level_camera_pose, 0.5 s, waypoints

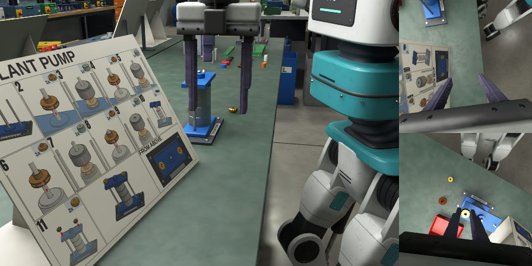R 17 176 1028, 1 100 1, 12 1 -99, 26. L 31 195 652, 0 100 0, 98 0 -22, 76. Base. Camera 363, 0 36 93, 100 0 0
R504544507501600501512501401026 L508549413500600500598500478076 B500500500

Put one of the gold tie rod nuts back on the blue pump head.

R497546481500600500579500439000 L508549413500600500598501479076 B499500500
